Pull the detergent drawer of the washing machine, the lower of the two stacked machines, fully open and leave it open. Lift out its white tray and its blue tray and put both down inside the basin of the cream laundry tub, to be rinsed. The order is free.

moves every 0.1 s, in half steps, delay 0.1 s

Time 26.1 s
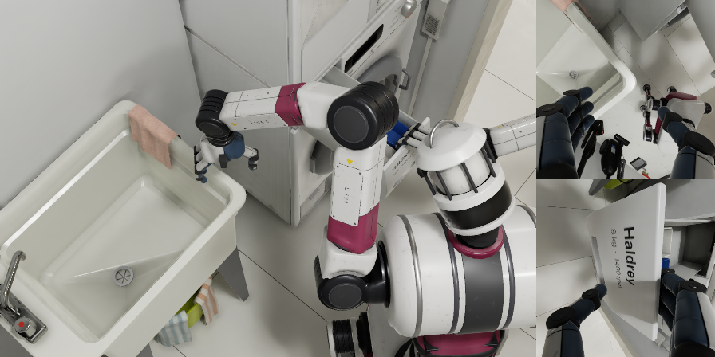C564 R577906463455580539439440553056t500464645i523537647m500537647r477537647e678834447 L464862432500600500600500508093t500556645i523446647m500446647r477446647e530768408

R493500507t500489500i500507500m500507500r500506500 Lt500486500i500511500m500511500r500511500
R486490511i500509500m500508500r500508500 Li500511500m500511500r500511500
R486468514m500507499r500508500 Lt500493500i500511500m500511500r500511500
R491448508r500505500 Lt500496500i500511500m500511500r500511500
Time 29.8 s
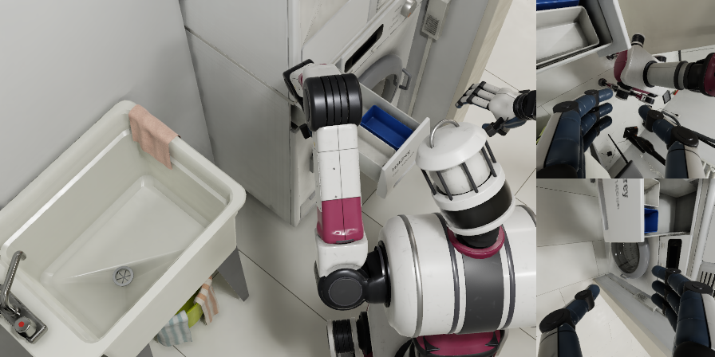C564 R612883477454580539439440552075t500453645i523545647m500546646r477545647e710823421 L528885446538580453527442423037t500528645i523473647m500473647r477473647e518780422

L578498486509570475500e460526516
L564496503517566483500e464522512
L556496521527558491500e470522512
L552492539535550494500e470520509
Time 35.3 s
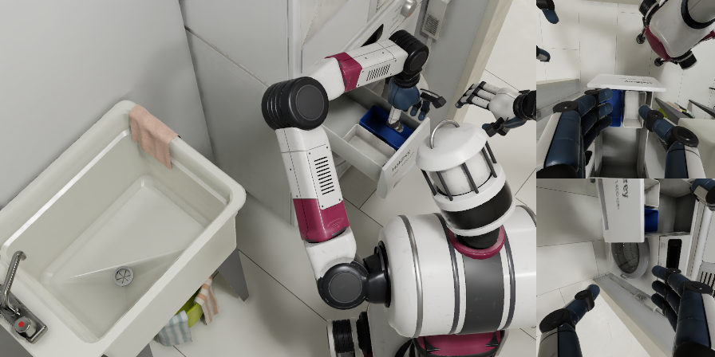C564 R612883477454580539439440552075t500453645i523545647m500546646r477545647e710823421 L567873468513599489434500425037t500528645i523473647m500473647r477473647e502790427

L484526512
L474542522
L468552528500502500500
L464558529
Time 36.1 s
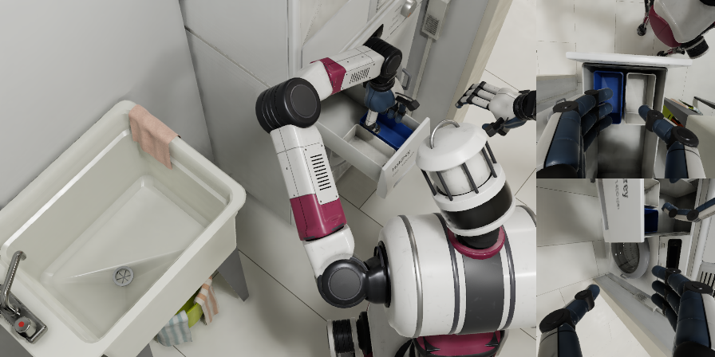C564 R612883477454580539439440552075t500453645i523545647m500546646r477545647e710823421 L556893477513598488434499425037t500528645i523473647m500473647r477473647e498801432

L489562508
L499560501
L506556497
L506556494
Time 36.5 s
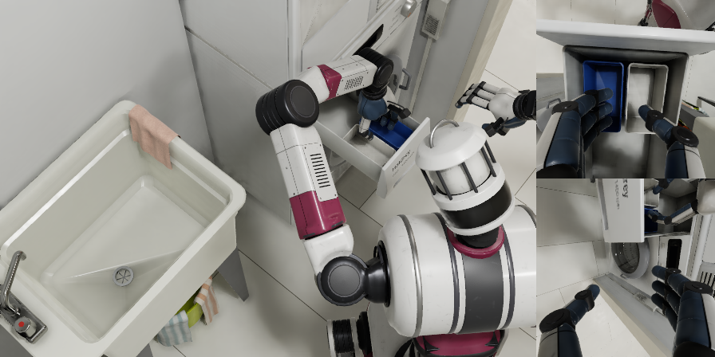C564 R612883477454580539439440552075t500453645i523545647m500546646r477545647e710823421 L554906479513598488434499425037t500528645i523473647m500473647r477473647e498809436

L504556496
L503548497
L503538497
L501520499
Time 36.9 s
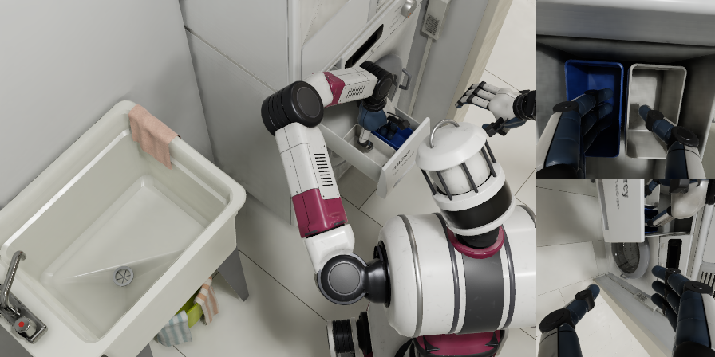C564 R612884477454580539439440552075t500453645i523545647m500546646r477545647e710823421 L555917478513598488434499425037t500528645i523473647m500473647r477473647e500814439

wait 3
Lt500499500i500501500m500501500r500501500
Lt500495500i500505500m500505500r500505500
hold
Lt500495500i500505500m500505500r500505500
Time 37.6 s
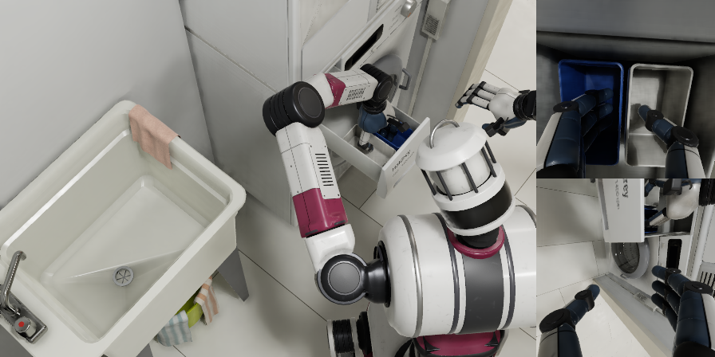C564 R612883477454580539439440552075t500453645i523545647m500546646r477545647e710823421 L555918478513599488434500425035t500527645i523474647m500474647r477474647e501816439

Lt500495500i500505500m500505500r500505500
Lt500495500i500505500m500505500r500505500
Lt500495500i500505500m500505500r500505500
Lt500496500i500505500m500505500r500505500
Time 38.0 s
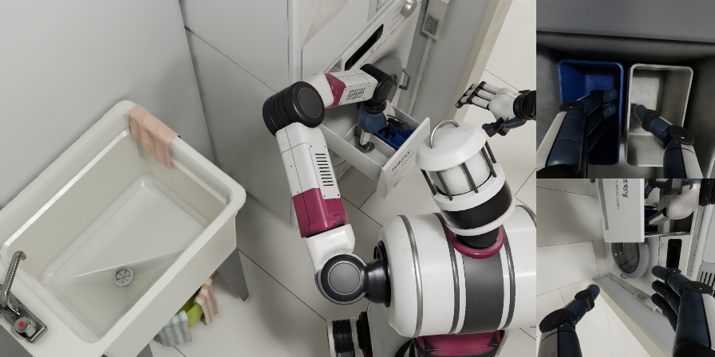C564 R612883477454580539439440552075t500453645i523545647m500546646r477545647e710823421 L555918478513599488434500425023t500521645i523481647m500481647r477481647e501816439

Lt500496500i500505500m500505500r500505500
Lt500496500i500505500m500505500r500505500
Lt500496500i500506500m500506500r500506500
Lt500496500i500506500m500506500r500506500
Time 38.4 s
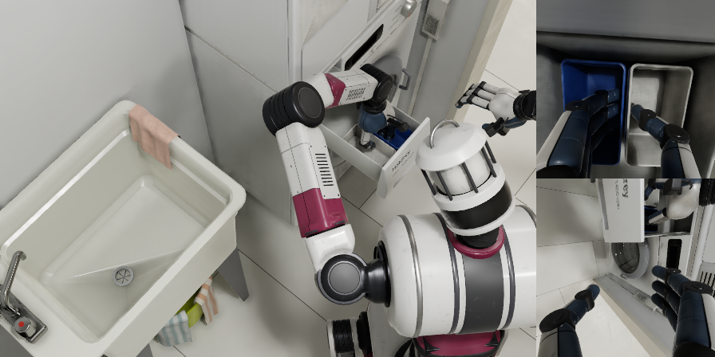C564 R612883477454580539439440552075t500453645i523545647m500546646r477545647e710823421 L555918478513599488434500425014t500517645i523485647m500486647r477486647e501816439

Lt500496500i500506500m500506500r500506500
Lt500496501i500506500m500506500r500506500
Lt500499500i500501499m500501499r500501499
Lt500494497i500503498m500503498r500503498
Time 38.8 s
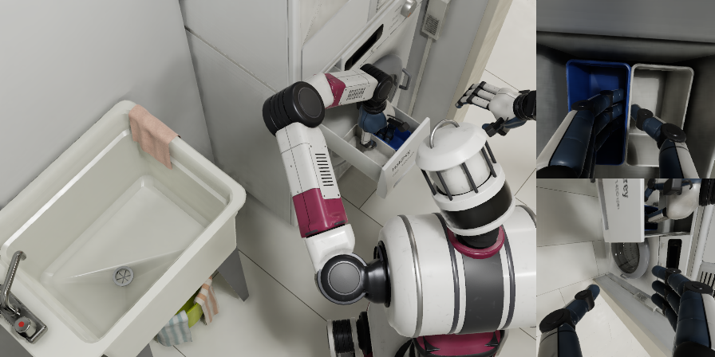C564 R612883477454580539439440552075t500453645i523545647m500546646r477545647e710823421 L555918478513599488434500425003t500513646i523492648m500492647r477493647e501816439

Lt500486493i500506496m500506496r500506496
L499492501t500480489i500511495m500511495r500510495
L496474501t500480489r500511495
L493450504e483478488
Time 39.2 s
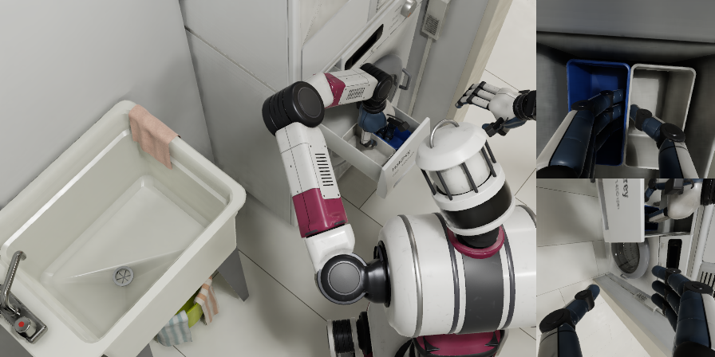C564 R612884477454580539439440552075t500453645i523545647m500546646r477545647e710823421 L555917478513599488434500425001t500511644i523493646m500493646r477493646e501815439

L491430505i500511495m500511495
L491416505
L494408503
L496418501
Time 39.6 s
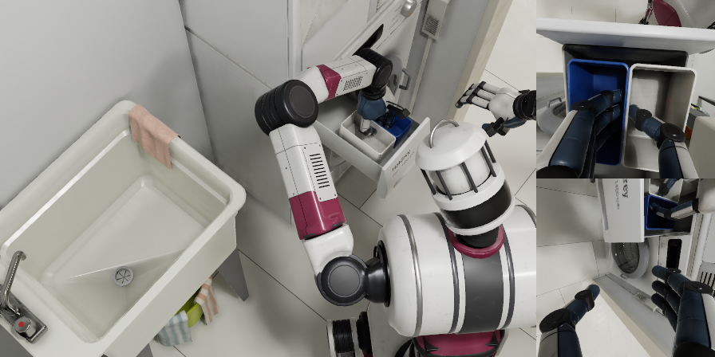C564 R612883477454580539439440552075t500453645i523545647m500546646r477545647e710823421 L553902479513599489434500425000t500511644i523493646m500493646r477493646e497808436

L496438501
L497464503
hold
L500496500
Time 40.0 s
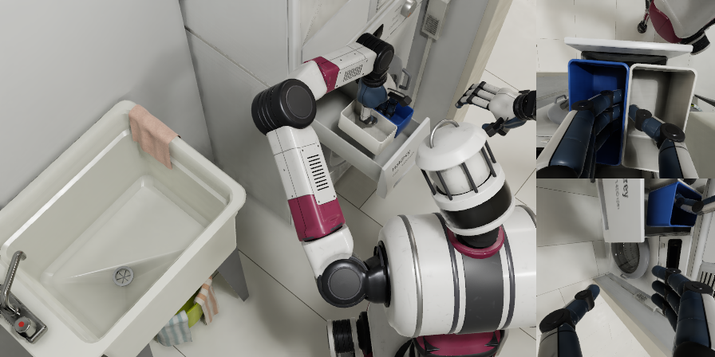C564 R612884477454580539439440552075t500453645i523545647m500546646r477545647e710823421 L552890480513599489434500425000t500511644i523493646m500493646r477493646e496801432

hold
hold
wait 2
L496484498
L492466494e485488487
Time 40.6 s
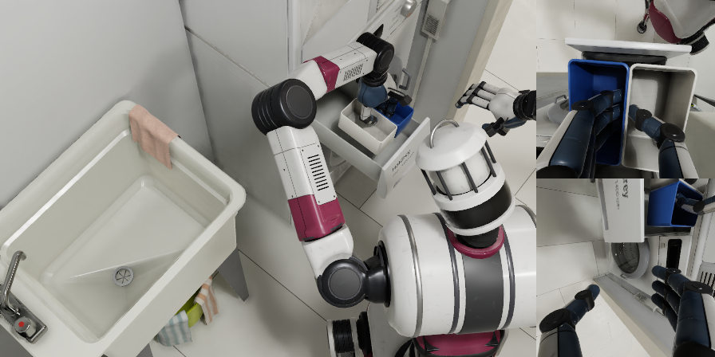C564 R612883477454580539439440552075t500453645i523545647m500546646r477545647e710823421 L552890479513599488434500425000t500511644i523493646m500493646r477493646e496801432

L476452481
L457448464
L436460445
L422480431
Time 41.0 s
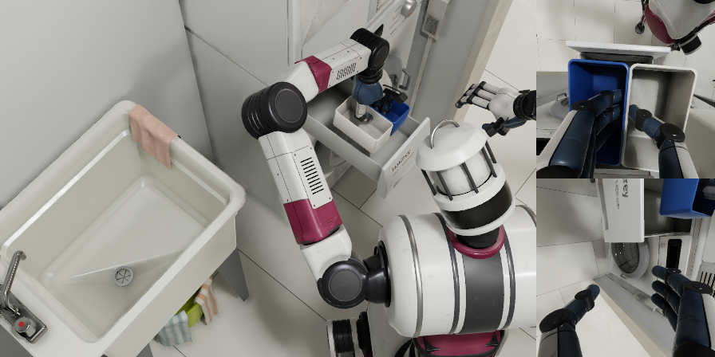C564 R612883477454580539439440552075t500453645i523545647m500546646r477545647e710823421 L547881476513599489434500425000t500511644i523493646m500493646r477493646e490796426

L414494425
L410498426e412502426
L407500432
L401502437
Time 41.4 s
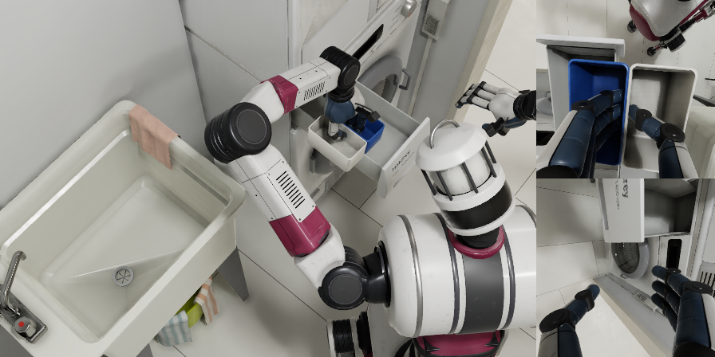C564 R612884477454580539439440552075t500453645i523545647m500546646r477545647e710823421 L530878461513599489434501425000t500511644i523493646m500493646r477493646e472793412

L398500446e410548418
L395500451e404580417
L389502462e415596423
L386500468e432596426
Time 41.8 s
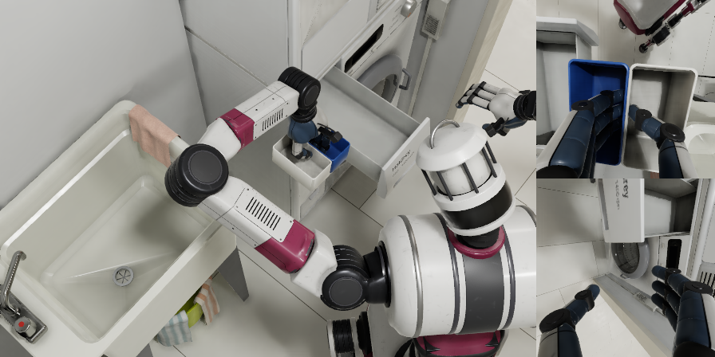C564 R612883477454580539439439552075t500453645i523545647m500546646r477545647e710823421 L511878450513599489434501425000t500511644i523493646m500493646r477493646e453803394

L386502471e448584428
L386502474e466570430
L385500475e474556436
L383500474
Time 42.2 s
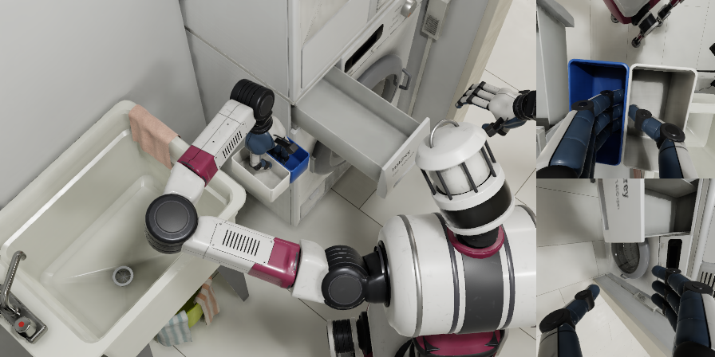C564 R612884477454580539439440552075t500453645i523545647m500546646r477545647e710823421 L488879443514598489434501425000t500511644i523493646m500493646r477493646e441821378

L385500475
L386502474
L386500474
L385500472
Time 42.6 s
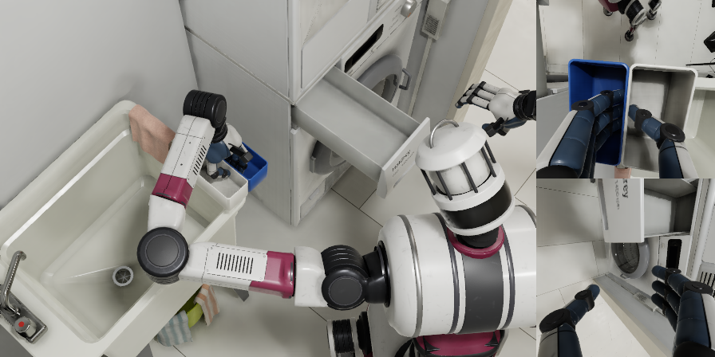C564 R612883477454580539439440552075t500453645i523545647m500546646r477545647e710823421 L460878438514598489434501425000t500511644i523493646m500493646r477493646e438831366

L385500475
L385502475
L386502474
L386506474
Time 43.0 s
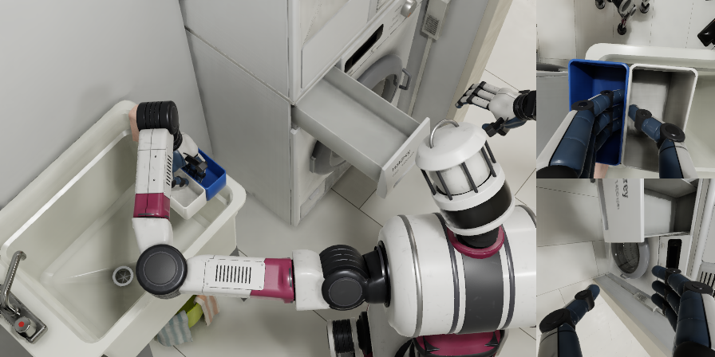C564 R612883477454580539439440552075t500453645i523545647m500546646r477545647e710823421 L436879432514598489434501425000t500511644i523493646m500493646r477493646e437836361

L390524475
L400548477
L421574481
L447596488
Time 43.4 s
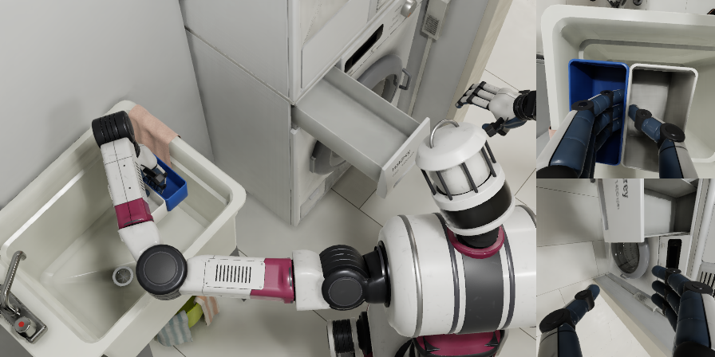C564 R612883477454580539439440552075t500453645i523545647m500546646r477545647e710823421 L414884427514598489434501425000t500511644i523493646m500493646r477493646e437836361

L470608492
L486614497
L494616500
L497616500
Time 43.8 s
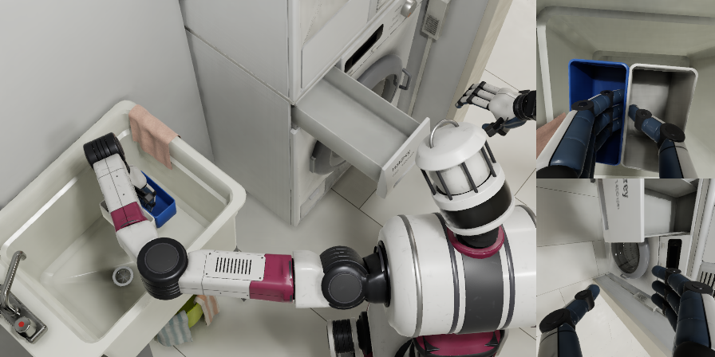C564 R612883477454580539439440552075t500453645i523545647m500546646r477545647e710823421 L406903425514598488434500425000t500511644i523493646m500493646r477493646e437837364

L499616499
L500616500e506516550
L499618501
L499618499
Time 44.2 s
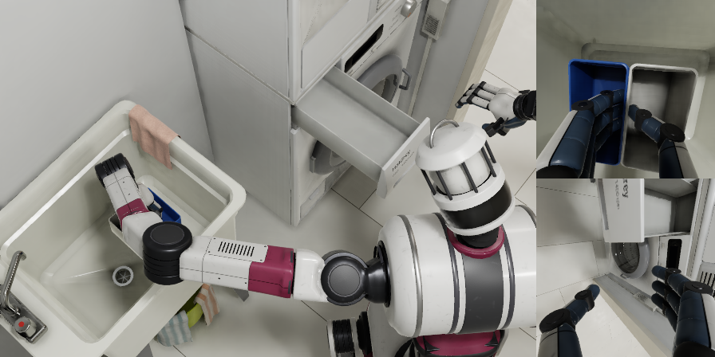C564 R612883477454580539439440552075t500453645i523545647m500546646r477545647e710823421 L406930425513598488434499425000t500511644i523493646m500493646r477493646e438838373

L497616500
L497612500
L499600501
L499584501
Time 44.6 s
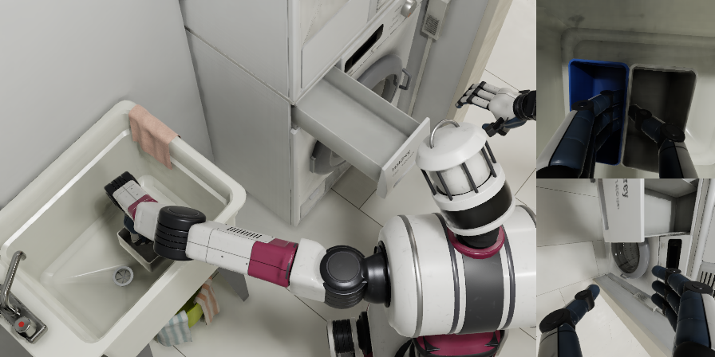C564 R612883477454580539439440552075t500453645i523545647m500546646r477545647e710823421 L406954425513598488434500425000t500511644i523493646m500493646r477493646e443849388

L500562500
L500544500
L500532500
L500526500
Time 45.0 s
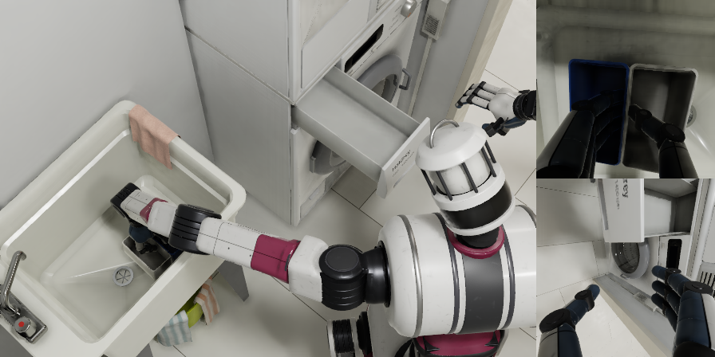C564 R612883477454580539439440552075t500453645i523545647m500546646r477545647e710823421 L406968425513598488434500425000t500511644i523493646m500493646r477493646e448862394

L500516500
hold
hold
hold
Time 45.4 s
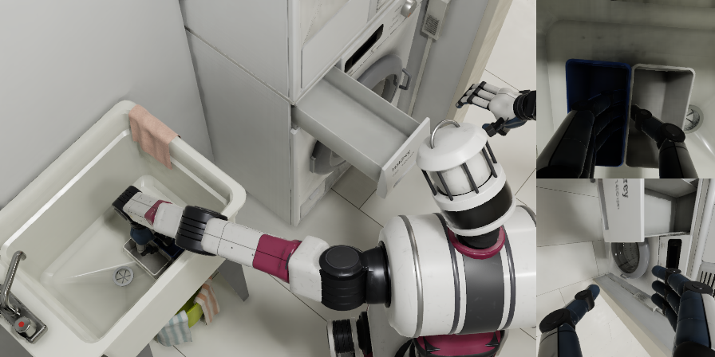C564 R612883477454580539439440552075t500453645i523545647m500546646r477545647e710823421 L406971425513599489434500425000t500511644i523493646m500493646r477493646e450866395

hold
L500502500t500484492i500509496m500509496r500509496
L500500500t500493498i500504499m500504499r500504499
L500498500t500501500i500499500m500499500r500499500
Lt500502500i500498500m500498500r500498500
L499494499t500502500i500497500m500497500r500497500
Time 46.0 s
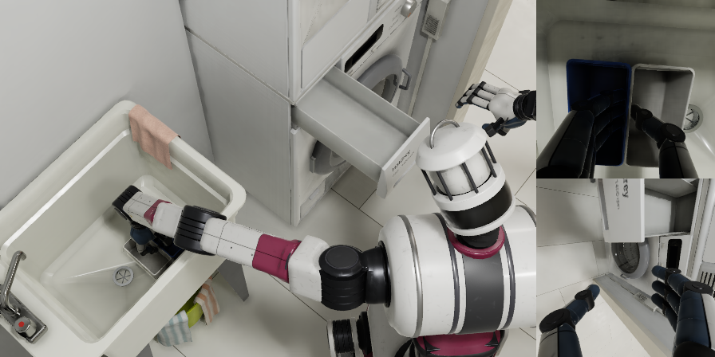C564 R612884477454580539439440552075t500453645i523545647m500546646r477545647e710823421 L406971426513599489434500425003t500513644i523492646m500492646r477492646e450866395

L499488499t500503500i500496500m500496500r500496500
L500470500t500511500i500488500m500488500r500488500
L501454501t500519500i500481500m500481500r500481500
L499432501t500526500i500476500m500476500r500475500
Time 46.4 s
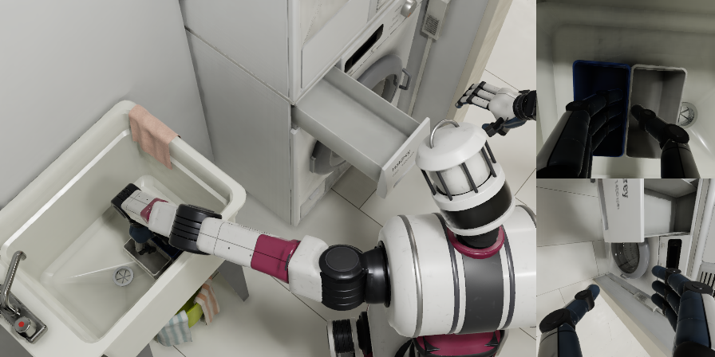C564 R612883477454580539439440552075t500453645i523545647m500546646r477545647e710823421 L406968425512599488434500425011t500516645i523487646m500487646r477487646e448861394

L499416501t500529500i500473500m500473500r500473500
L498402504t500530500i500474501m500474501r500474501e473432451
L496396507t500520500i500478500m500478500r500479500
L493394510
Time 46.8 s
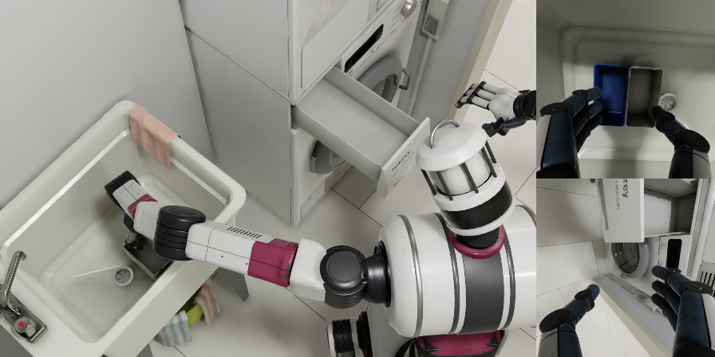C564 R612883477454580539439440552075t500453645i523545647m500546646r477545647e710823421 L406948426512599489434500425078t500550645i523454647m500454647r477454647e442846386

L494394511
L494392508
L494392508
L493392510r500499500
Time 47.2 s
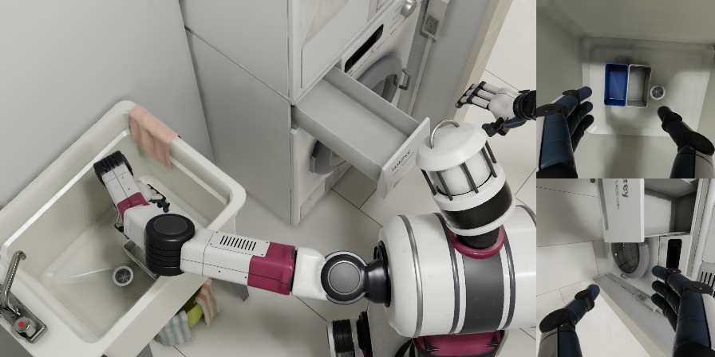C564 R612883477454580539439440552075t500453645i523545647m500546646r477545647e710823421 L404926428512599489434500425094t500556645i523445647m500445647r477445647e439837376

L493394510t500501500
L494394511
L496394510
L494404508
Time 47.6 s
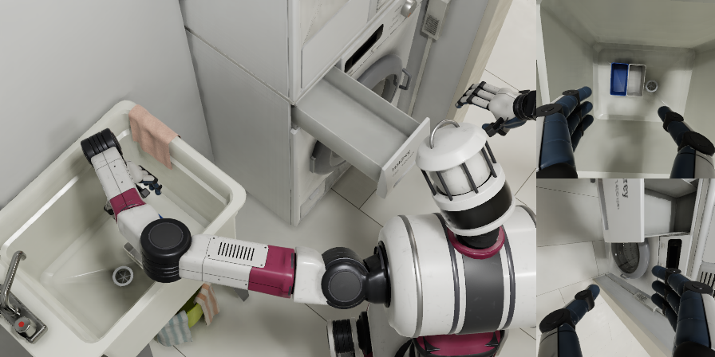C564 R612883477454580539439440552075t500453645i523545647m500546646r477545647e710823421 L403903431512599489434500425095t500557645i523444647m500444647r477444647e438832371

L496420507
L496440507
L497458506
L499480501
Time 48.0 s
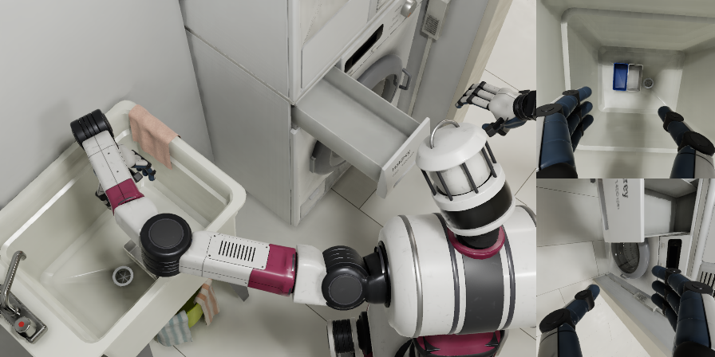C564 R612883477454580539439440552075t500453645i523545647m500546646r477545647e710823421 L402888432512599489434500425095t500557645i523444647m500444647r477444647e439828372

L500494500
hold
hold
hold
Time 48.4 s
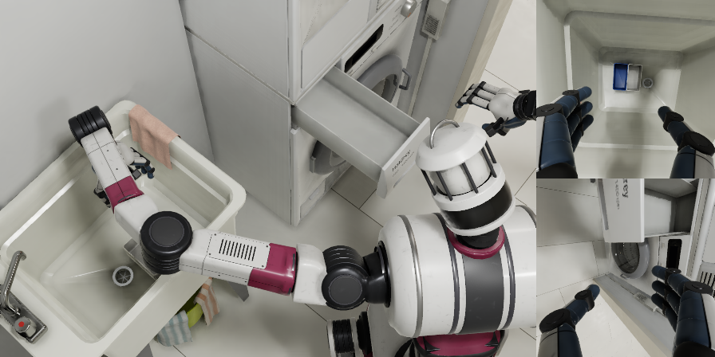C564 R612883477454580539439440552075t500453645i523545647m500546646r477545647e710823421 L402886432513599488434500425095t500557645i523444647m500444647r477444647e439827373

hold
hold
hold
hold
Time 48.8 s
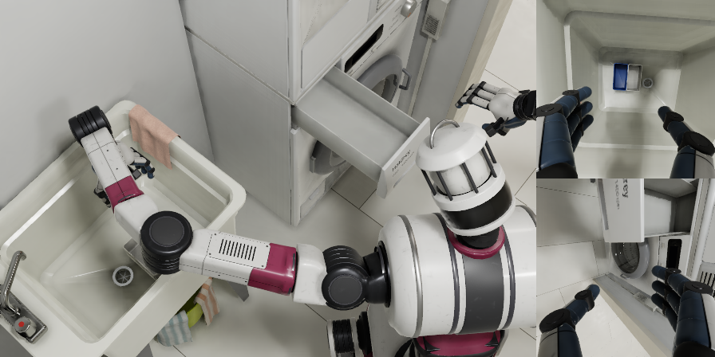C564 R612883477454580539439440552075t500453645i523545647m500546646r477545647e710823421 L402886432513599488434500425095t500557645i523444647m500444647r477444647e439827373

hold
hold
hold
hold
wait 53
done
